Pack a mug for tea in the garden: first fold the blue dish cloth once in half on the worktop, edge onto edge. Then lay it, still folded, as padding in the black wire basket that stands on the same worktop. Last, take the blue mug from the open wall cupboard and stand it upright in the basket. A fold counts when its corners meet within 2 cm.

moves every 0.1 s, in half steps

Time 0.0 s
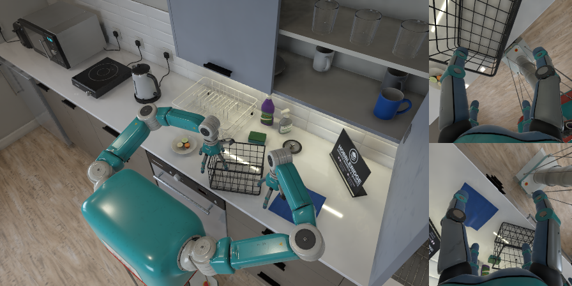C547 R541763420499600500422500563126t500427623i572500623m500572623r428500623e552719348 L480770470500600499578500437126t500573623i573500623m500427623r427500623e415726500

R498498499t500501500i499500500m500499500r501500500 L498498499
R510506495t500509500i491500500m500491500r509500500 L486498501
R526518494t500512500i488500500m500488500r512500500 L465498504
R547532490t500511500i489500500m500489500r511500500 L438496508
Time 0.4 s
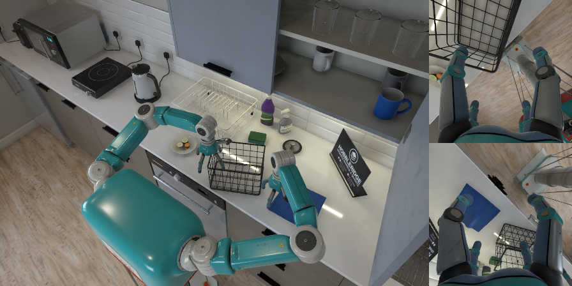C547 R545766419499600499422500563112t500437624i562500624m500562624r438500624e553720348 L476770470500600499578500437126t500573623i573500623m500427623r427500623e413726501

R564544486500498500500t500508499i490500499m500490499r510500499 L413496513
R575552482t500506500i496500500m500496500r504500500 L401498515
R580556484501498498500t500505500i496500500m500496500r504500500 L398498516
R582558483501498498500t500499501i492500501m500492501r508500501 L395496516
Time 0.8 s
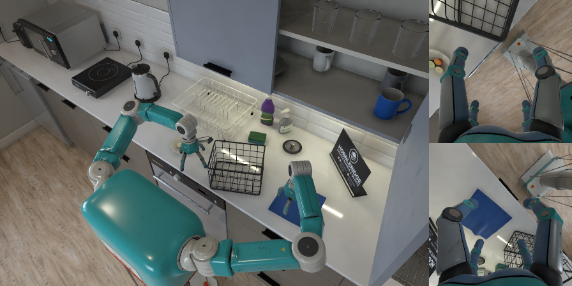C547 R562778416499600500421499561098t500445623i556500623m500556623r444500623e554726344 L455770474500600500578500437126t500573623i573500623m500427623r427500623e396727510

R582558483t500512501i472500498m500472498r528500498 L395498516
R578554482500498497500t500501500i499500500m500499500r501500500 L395498516
R574550484t500515498i484500498m500484498r516500498 L395498516
R560542488501498498500t500495499i514500500m500514500r486500500 L395498516
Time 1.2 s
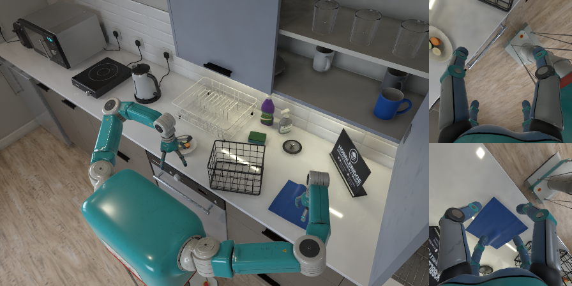C547 R577789413500600500420500561079t500451624i543500624m500543624r457500624e555731344 L435770477500600500578500437126t500573623i573500623m500427623r427500623e374727514

R540528490 L395498516
R521514494 L398496516
Ri506500499m500506499r494500499 L403496515e383490471
R501498498 L422498512e401484466
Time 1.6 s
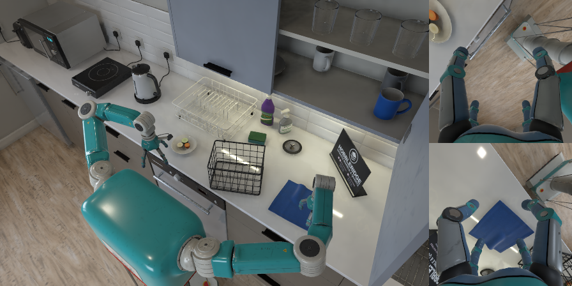C547 R582793412500600500420500560095t500446623i554500623m500554623r446500623e555734344 L411770481500600499578500437126t500573623i573500623m500427623r427500623e348726511

L447498507e432488472
L471498504
hold
L497498500
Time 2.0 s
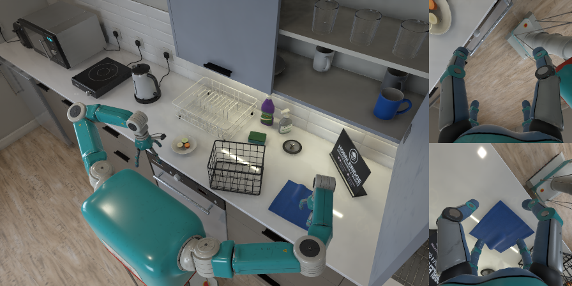C547 R583793412500600500420500560095t500446623i554500623m500554623r446500623e555734344 L406770482500600499578500437126t500573623i573500623m500427623r427500623e338724506

hold
hold
hold
R498496499
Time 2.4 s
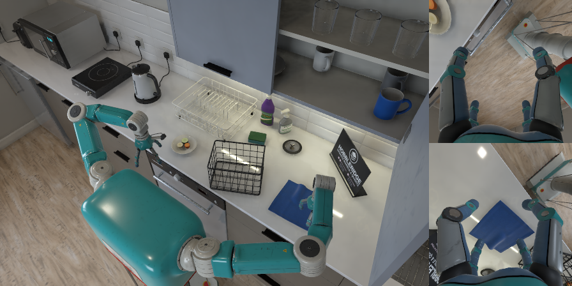C547 R583793412500600500420500560095t500446623i554500623m500554623r446500623e555734344 L406770482500600499578500437126t500573623i573500623m500427623r427500623e338724506

R497494500 L498496499
hold
R498496499
L498496499
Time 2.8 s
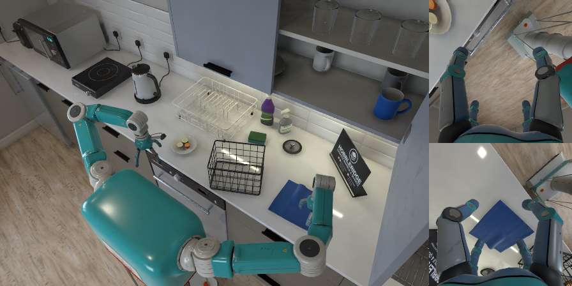C547 R583793412500600500420500560095t500446623i554500623m500554623r446500623e555734344 L406770482500600499578500437126t500573623i573500623m500427623r427500623e338724506

hold
R500502500t500506500i495500500m500495500r505500500
R505516512500498500500t500513500i488500500m500488500r512500500
R515536526502498501500i488500500m500488500r512500500
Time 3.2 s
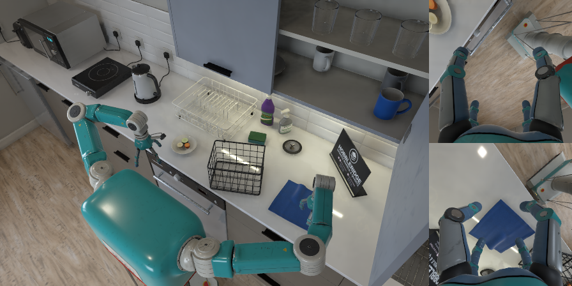C547 R583794413500600500420500560085t500451623i550500623m500550623r450500623e556734346 L406769482500600499578500437126t500573623i573500623m500427623r427500623e338724506

R525554539502496504500i488500500m500488500r512500500
R528564547t500503500i488500500m500488500r512500500
R528568550502496501500t500505500i488500500m500488500r512500500
R528568547503496503500t500512500i495500500m500495500r505500500
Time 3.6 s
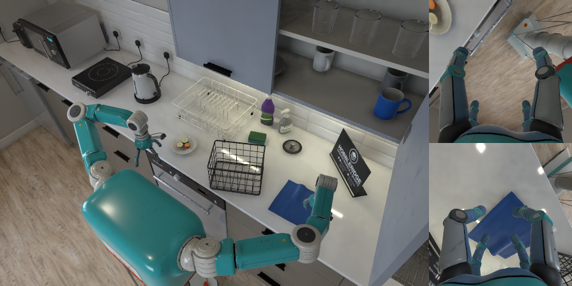C547 R589810424497600501418497557060t500461623i534500623m500534623r466500623e556743358 L406769482500600499578500437126t500573623i573500623m500427623r427500623e338724506

R528564547503496503500i495500500m500495500r505500500
R525560542t500505498i492500498m500492498r508500498 L500498497
R517548530503498500500t500514495i474500491m500474491r526500491
R510534513t500506498i493500498m500493498r507500498
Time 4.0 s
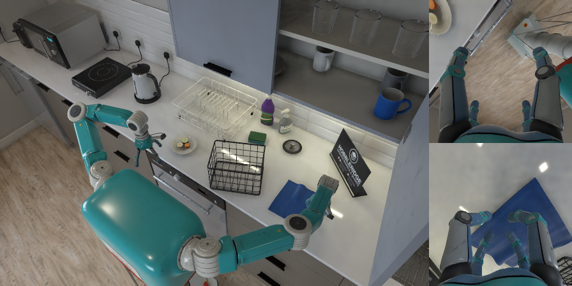C547 R594822432495600503417495555031t500475621i519500619m500519619r481500619e553753373 L406769482500600499578500437126t500573623i573500623m500427623r427500623e338724506

R505526504t500514496i486500495m500486495r514500495
R500524500t500494503i512500505m500512505r488500505
R500524500i512500504m500512504r488500504
R500520500
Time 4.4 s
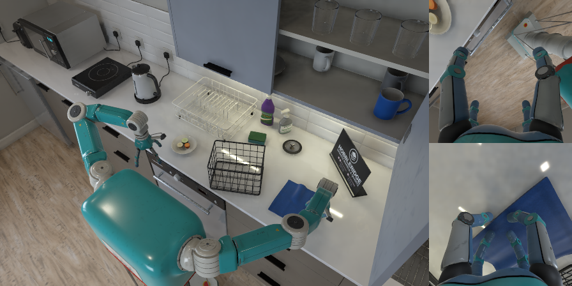C547 R594828432496600503417495556040t500473623i525500622m500526623r474500622e552756376 L406769482500600499578500437126t500573623i573500623m500427623r427500623e338724506

R498510499i506500501m500506501r494500501
Ri505500501r495500501
Rt500498500m500502500r495500501
Ri506500502m500502501r494500502
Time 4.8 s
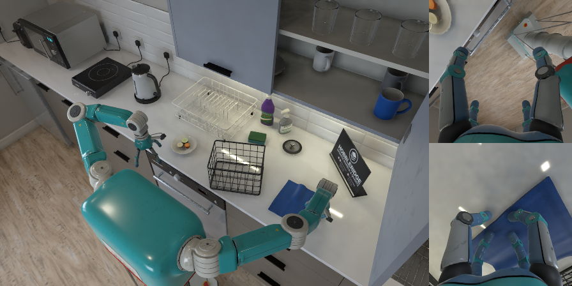C547 R594828433496600503417495556044t500471623i526500622m500528623r474500622e552757376 L406769482500600499578500437126t500573623i573500623m500427623r427500623e338724506

Ri507500502m500503501r493500502
R498500499i508500502
R498496499r492500502
R498496499i509500503
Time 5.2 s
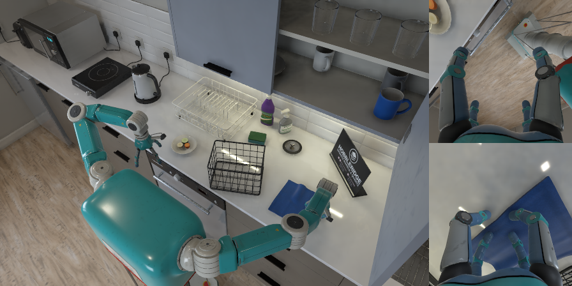C547 R594828433496600503417495556047t500470623i529500623m500530623r470500623e552757376 L406769482500600499578500437126t500573623i573500623m500427623r427500623e338724506

Ri508500502r494500501
Rt500501500m500501500
Rm500499500
hold
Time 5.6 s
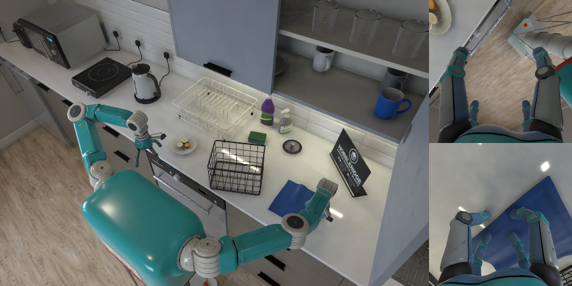C547 R594828433496600503417495556046t500471623i531500624m500530623r468500623e552757376 L406769482500600499578500437126t500573623i573500623m500427623r427500623e338724506

Ri489500500r511500500
hold
Ri488500500r511500500
Ri493500499r508500499
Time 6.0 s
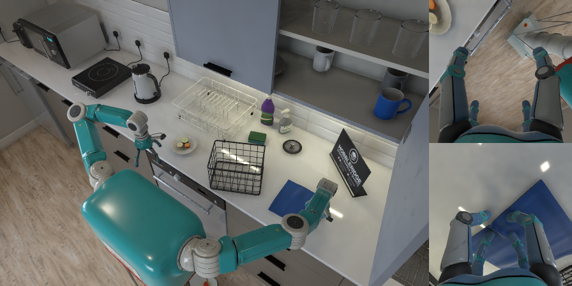C547 R594827433496600503417495556046t500471623i521500624m500530623r478500624e552757376 L406769482500600499578500437126t500573623i573500623m500427623r427500623e338724506

hold
hold
Ri499500500
Rr501500500
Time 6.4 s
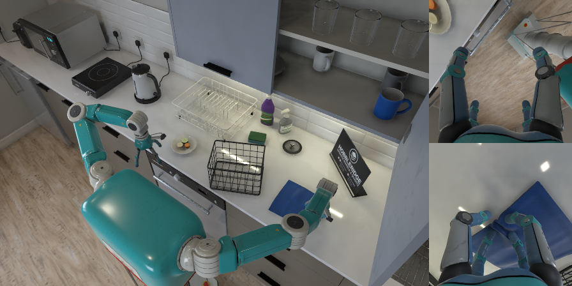C547 R594828433496600503417495556046t500471623i519500623m500530623r481500623e552757376 L406769482500600499578500437126t500573623i573500623m500427623r427500623e338724506

hold
hold
Rt500510500
Rt500513503
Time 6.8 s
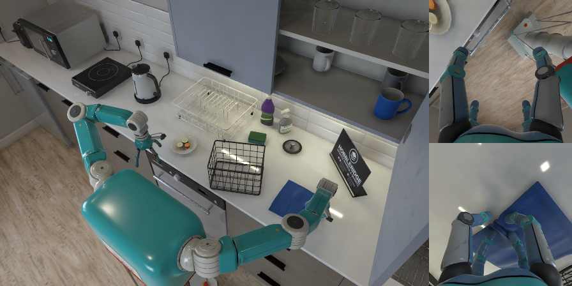C547 R594828433496600503417495556041t500475623i519500623m500530623r482500623e552757376 L406769482500600499578500437126t500573623i573500623m500427623r427500623e338724506

Rt500513502
Rt500517498
Rt500520494
hold
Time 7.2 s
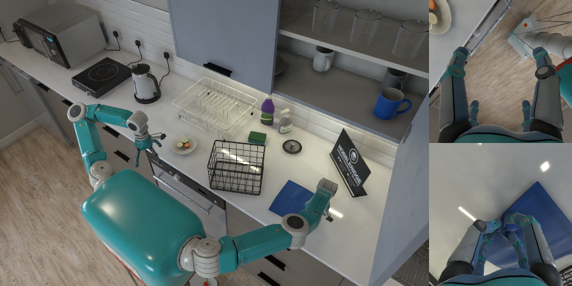C547 R594828433496600503417495556020t500496622i519500623m500530623r482500623e552757376 L406769482500600499578500437126t500573623i573500623m500427623r427500623e338724506

Rt500505498
Rt500498501
hold
hold
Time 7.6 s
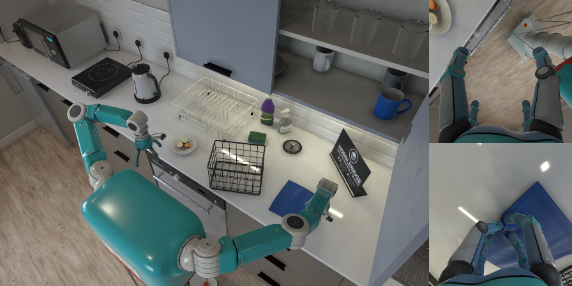C547 R594828433496600503417495556019t500497621i519500623m500530623r482500623e552757376 L406769482500600499578500437126t500573623i573500623m500427623r427500623e338724506

hold
Rt500502498m500492502
Rm500485497
Rm500484495
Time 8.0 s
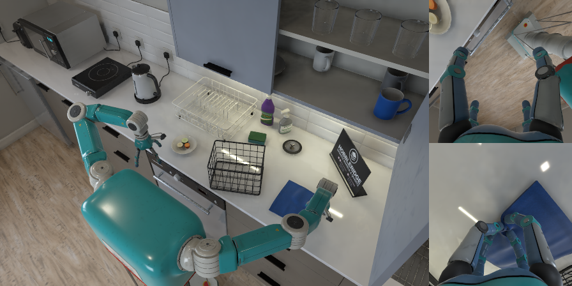C547 R594828433496600503417495556009t500499620i519500623m500521623r482500623e552757376 L406769482500600499578500437126t500573623i573500623m500427623r427500623e338724506

Rm500483493
Rm500485494
Rm500487495
Rm500487494
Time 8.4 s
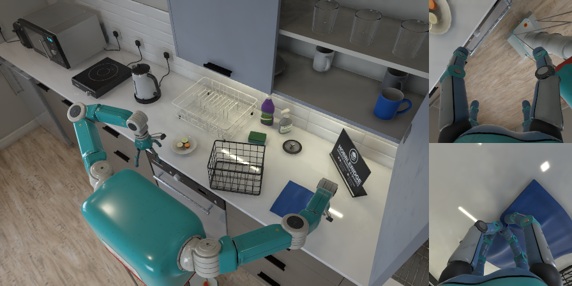C547 R594828433496600503417495556002t500497621i519500623m500512620r482500623e552757376 L406769482500600499578500437126t500573623i573500623m500427623r427500623e338724506

Rm500486493
Rm500486493
Rm500486492
Rm500485492
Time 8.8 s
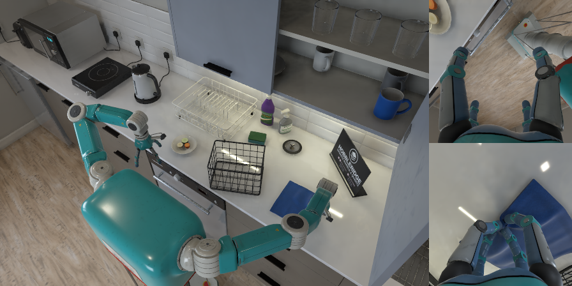C547 R594828433496600503417495556001t500496621i519500623m500510620r482500623e552757376 L406769482500600499578500437126t500573623i573500623m500427623r427500623e338724506

hold
Ri511500500m500485491r490500500
Ri513500501m500485490r488500501
Ri520500504m500485490r480500504
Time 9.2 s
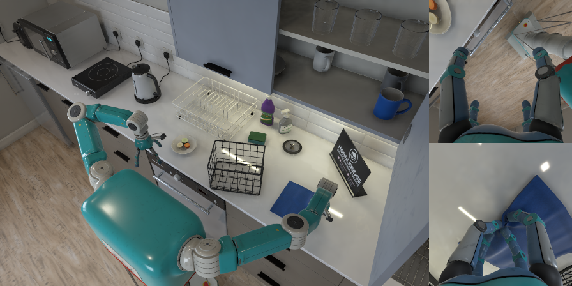C547 R594828433496600503417495556000t500494622i527500623m500508620r474500623e552757376 L406769482500600499578500437126t500573623i573500623m500427623r427500623e338724506

Ri520500503r480500503
Ri520500502r480500502
Ri520500501m500486491r480500501
Ri520500500r480500499
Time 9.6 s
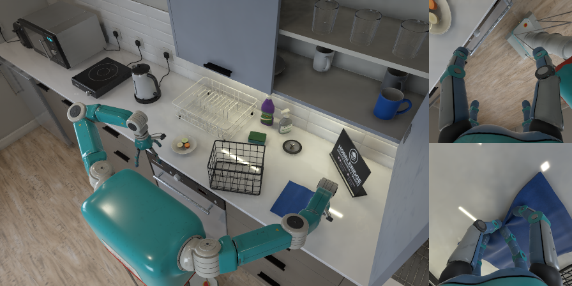C547 R594827433496600503417495556000t500494622i537500625m500507620r460500626e552756376 L406769482500600499578500437126t500573623i573500623m500427623r427500623e338724506

Ri520500499r480500499
Ri519500499r483500499
Ri516500499r488500499
Rr490500499
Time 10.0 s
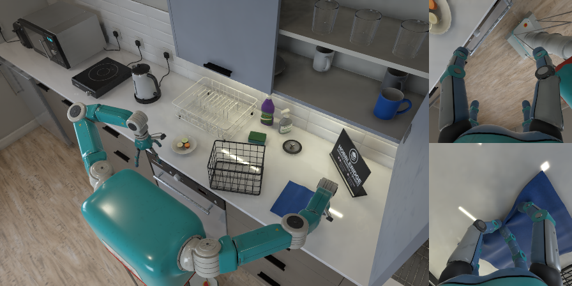C547 R594827433496600503417495556000t500494622i547500626m500507620r441500625e552756376 L406769482500600499578500437126t500573623i573500623m500427623r427500623e338724506

Ri514500499r491500499
Rr492500499
R500502497500500500500i513500499r492500499
Ri513500499r493500498
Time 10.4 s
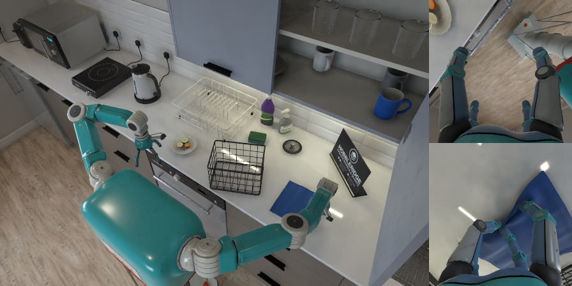C547 R594827433496600503417495556000t500493622i549500626m500506620r431500624e552756376 L406769482500600499578500437126t500573623i573500623m500427623r427500623e338724506

hold
R500498497i513500499
R504484495
R509468492i512500499
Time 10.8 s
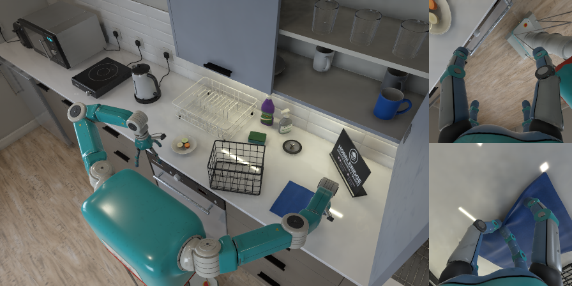C547 R595825432496600503417495556000t500493622i560500625m500506620r428500623e552756376 L406769482500600499578500437126t500573623i573500623m500427623r427500623e338724506

R515458489i509500499
R513456488497500495500i508500499
R500462497489500485500i508500498
R482468511484500476500i507500498
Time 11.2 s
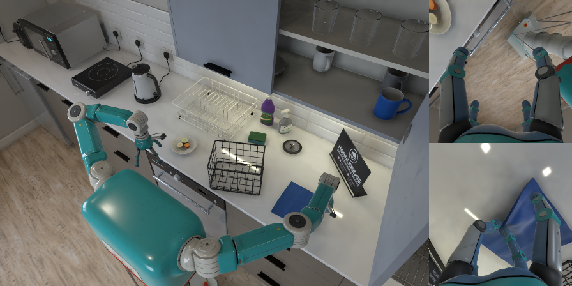C547 R596818431503600498417504555000t500493622i569500624m500506620r427500623e553751374 L406769482500600499578500437126t500573623i573500623m500427623r427500623e338724506

R472472518481500470500
R470476519481500470500
R473480516482500474500i501500500
R478484513487500481500
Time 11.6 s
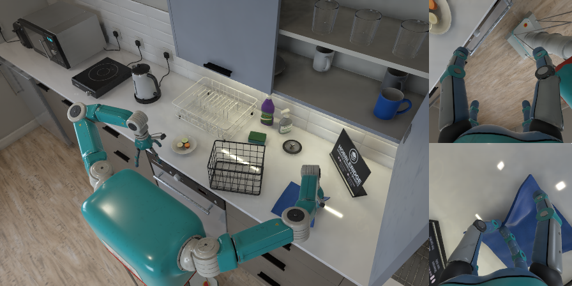C547 R592814434521597486419525554000t500493623i573500623m500506619r427500623e552745376 L406769482500600499578500437126t500573623i573500623m500427623r427500623e338724506

R489490507493500489500
hold
hold
R498496499
R493496502498500499500
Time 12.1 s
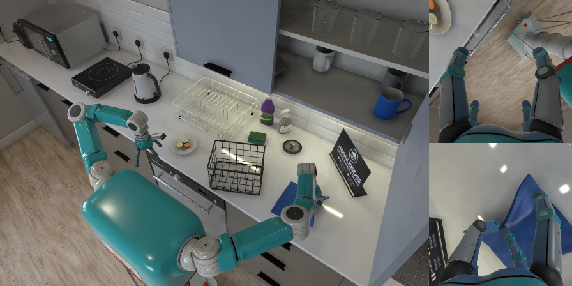C547 R591813435526595483421531553000t500493623i573500623m500506619r427500623e552745378 L406769482500600499578500437126t500573623i573500623m500427623r427500623e338724506

R480496512497502495500e496490515
R462498523495504490500
R452498532492506488500
R447498534490506487500
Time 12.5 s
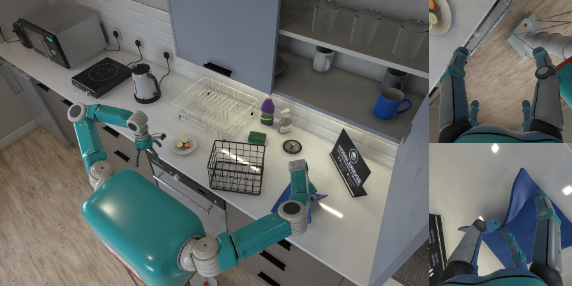C547 R584813439531593478424538553000t500493623i573500623m500505619r427500623e550743383 L406769482500600499578500437126t500573623i573500623m500427623r427500623e338724506

R446498536490506487500
R446500536490504487500
R447504534492504491500
R453510531495504493500
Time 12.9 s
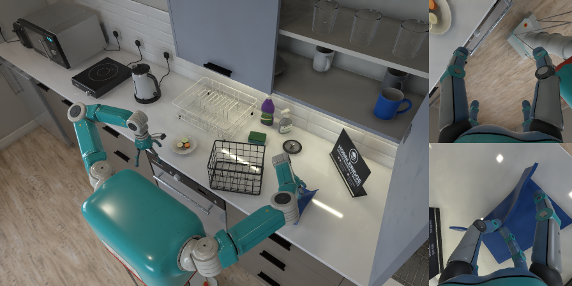C547 R573813447538588471430548553000t500493623i573500623m500505619r427500623e544744393 L406769482500600499578500437126t500573623i573500623m500427623r427500623e338724506

R460516529
R464520527502500501500
R468520523503500505500
R474520518506500508500
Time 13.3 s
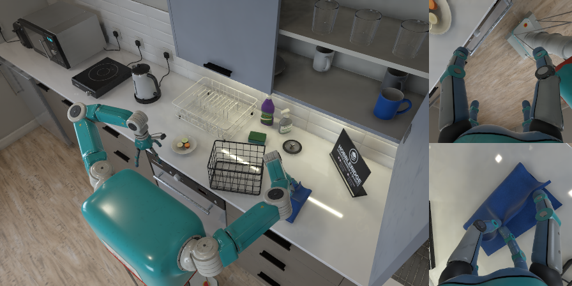C547 R565818453538588471430548554000t500493623i573500623m500505619r427500623e540748399 L406769482500600499578500437126t500573623i573500623m500427623r427500623e338724506

R480518514508500509500
R482514511506500508500
R489506507
R496500502502500501500
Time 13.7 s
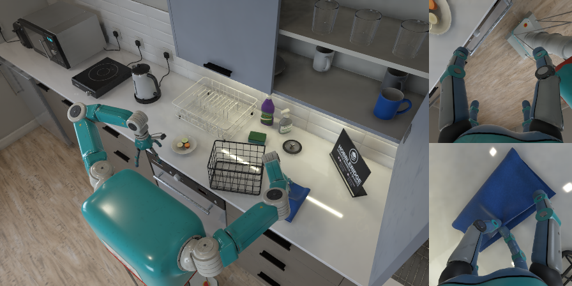C547 R562821456533591474428542555000t500493623i573500623m500505619r427500623e539750400 L406769482500600499578500437126t500573623i573500623m500427623r427500623e338724506

hold
hold
R500496497
Rt500504497
Rt500487499
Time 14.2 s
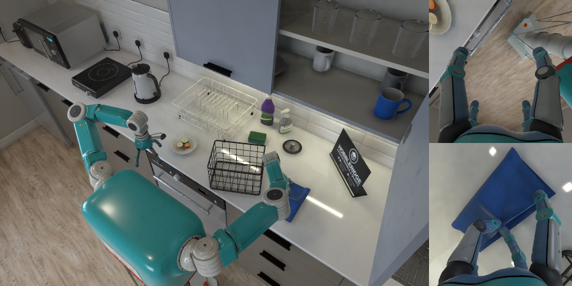C547 R562821456533591474428542556000t500493623i573500623m500505619r427500623e539750400 L406769482500600499578500437126t500573623i573500623m500427623r427500623e338724506

Rt500487499
Rt500484500
Rt500485501
hold
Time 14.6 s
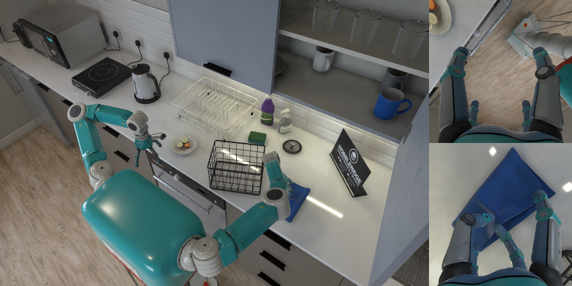C547 R562821456533591474428542556006t500475623i573500623m500494611r427500623e539750400 L406769482500600499578500437126t500573623i573500623m500427623r427500623e338724506

hold
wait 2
Rt500501499
hold
hold
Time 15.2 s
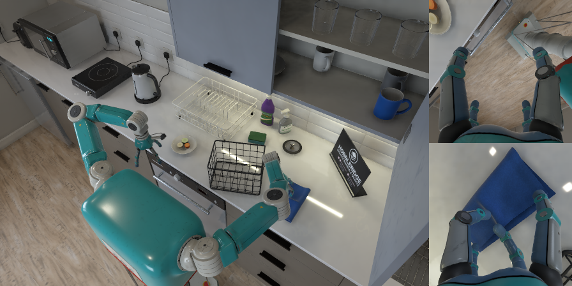C547 R562821456533591474428542556011t500470622i573500623m500493611r427500623e539750400 L406769482500600499578500437126t500573623i573500623m500427623r427500623e338724506

R489492507509500511500t500501500
R478482513517500523500
R481466510524500531500t500501500
R492452504527498533500
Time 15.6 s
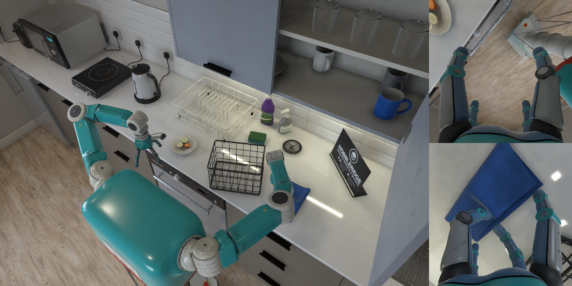C547 R558817458517598487423521560010t500470622i573500623m500493611r427500623e543748396 L406769482500600499578500437126t500573623i573500623m500427623r427500623e338724506

R505442491525492532500t500501499
R515440479519486527500
R525452464511470518500
R530466452505456510500
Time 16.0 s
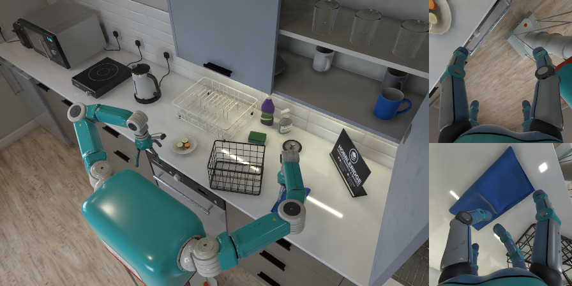C547 R562806453501600500412501547009t500471621i573500623m500493611r427500623e550744383 L406769482500600499578500437126t500573623i573500623m500427623r427500623e338724506

R528478455500460503500
R523486467500470500500t500501500
R510492482500484500500
Rt500501499
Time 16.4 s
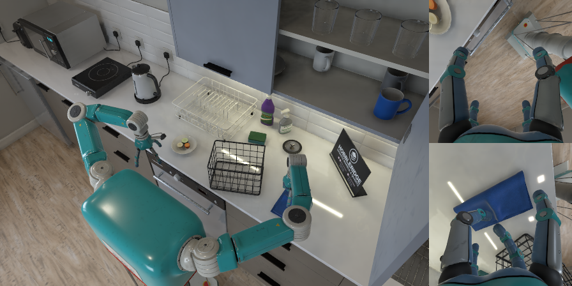C547 R566804448500600500405500530008t500472621i573500623m500493611r427500623e553742376 L406769482500600499578500437126t500573623i573500623m500427623r427500623e338724506

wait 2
Rt500502501i497500501m500501501r503500502
Rt500514502i486500505m500505507r515500506
Rt500530500i468500509m500512514r535500509
Rt500542492i456500507m500520516r545500507
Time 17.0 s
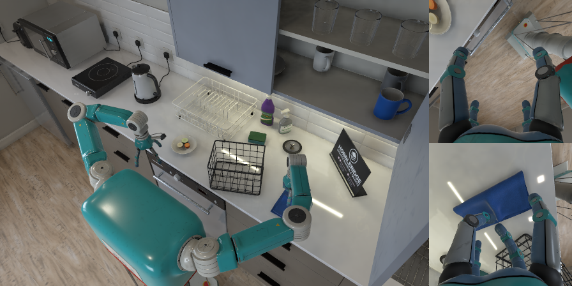C547 R566804448500600500405500531000t500485623i561500628m500498618r440500628e553742376 L406769482500600499578500437126t500573623i573500623m500427623r427500623e338724506

Rt500538487i459500503m500519512r542500502
Rt500527487i474500500
Rt500514491m500504502
Rt500506496i494500499m500498500
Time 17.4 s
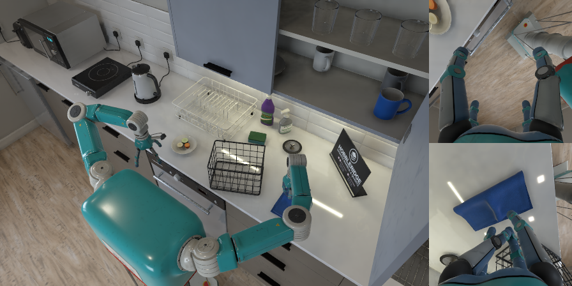C547 R566804448500600500405500531000t500516616i525500631m500521631r478500631e552742376 L406769482500600499578500437126t500573623i573500623m500427623r427500623e338724506

Rt500499500i493500493m500493493r506500494
Rt500492504i493500480m500491479r505500480
Rt500488506i499500466m500496465r500500466
Rt500487506i504500470m500499468r496500467
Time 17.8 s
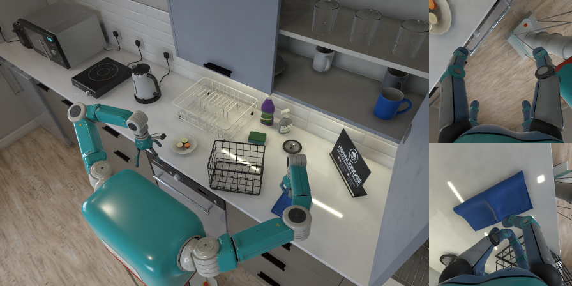C547 R566804448500600500405500531000t500515616i512500612m500522619r490500612e552742376 L406769482500600499578500437126t500573623i573500623m500427623r427500623e338724506

Rm500498473r491500479
Rt500495501i505500491m500502490
Rt500495502i503500495m500503497
Rm500501497
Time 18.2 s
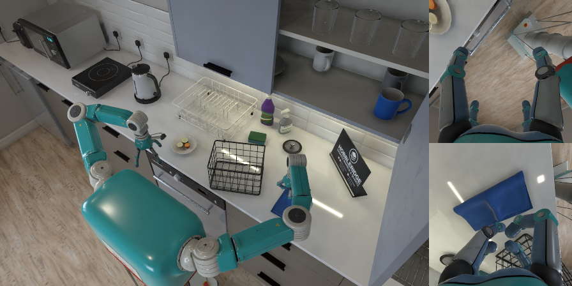C547 R566804448500600500405500531004t500503622i518500592m500520594r481500591e552742376 L406769482500600499578500437126t500573623i573500623m500427623r427500623e338724506

Rt500499498i501500499m500493502
Rt500488503
Rt500484504m500492502
Rt500485503m500495503
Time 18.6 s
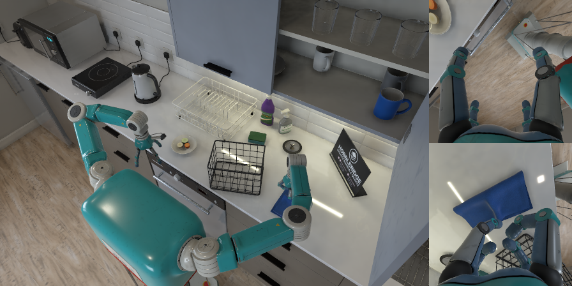C547 R566804448500600500405500531009t500492625i519500591m500514595r481500591e552742376 L406769482500600499578500437126t500573623i573500623m500427623r427500623e338724506

Rt500484502m500498504
Rt500485501m500500505
Rt500485500m500501505
Rt500488499m500502505
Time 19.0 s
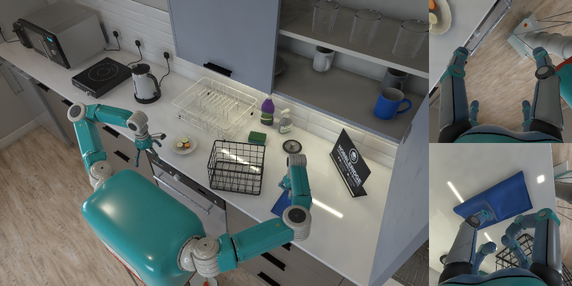C547 R566804448500600500405500531026t500473626i519500591m500512601r481500591e552742376 L406769482500600499578500437126t500573623i573500623m500427623r427500623e338724506

Rt500494498m500502505
Rt500500498m500502505
Rt500503497m500502505
Rt500505497m500503505
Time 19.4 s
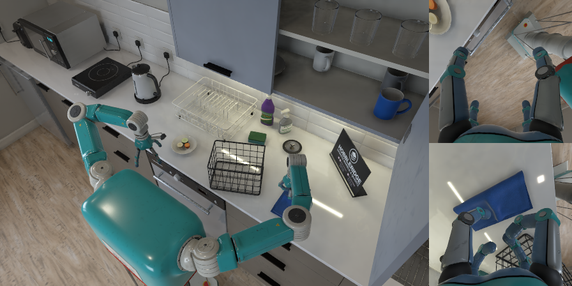C547 R566804448500600500405500531032t500470623i519500591m500515608r481500591e552742376 L406769482500600499578500437126t500573623i573500623m500427623r427500623e338724506

Rt500505497m500503505
R498500496500492500500t500505497m500503505
R496506492500478500500t500503498m500503505
R495514488500464500500m500504505
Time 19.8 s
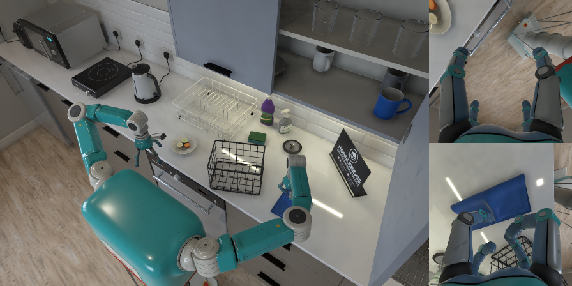C547 R565805447500600500402500520030t500475620i519500591m500519614r481500591e553743375 L406769482500600499578500437126t500573623i573500623m500427623r427500623e338724506

R493518484500450500500m500504505
R490520481498442499500t500499501m500505504
R488522480498440499500m500505504
R490524481500440500500t500498501m500505504
